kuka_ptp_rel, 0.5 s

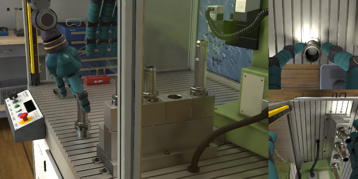R joints -25 29 -12 107 -18 51 -64, 618 -83 411, 0 0 -100, 0 100 0, 202, tips 0 -119 232, 37 116 235, 0 116 235, -37 116 235. L joints 5 43 -21 122 -14 -11 84, 645 362 137, 37 0 -93, 0 -100 0, 45, tips 0 39 231, 37 -156 214, 0 -34 233, -37 -156 214. Torso joints 305. Camera 277 -988 602, 38 88 -28, 92 -39 1

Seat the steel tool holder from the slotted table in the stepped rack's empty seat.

R: PTP_REL {A1 0.00, A2 0.06, A3 -0.01, A4 0.00, A5 0.00, A6 -0.05, A7 0.01}
L: PTP_REL {A1 -0.05, A2 0.69, A3 -0.73, A4 0.23, A5 -2.59, A6 -1.03, A7 2.51}
L: GRIP(52.8)
L: SET_index({index_x 0.0, index_y 0.8, index_z 0.7})
L: SET_middle({middle_x 0.0, middle_y -1.5, middle_z 0.3})
L: SET_ring({ring_x 0.0, ring_y 0.8, ring_z 0.7})
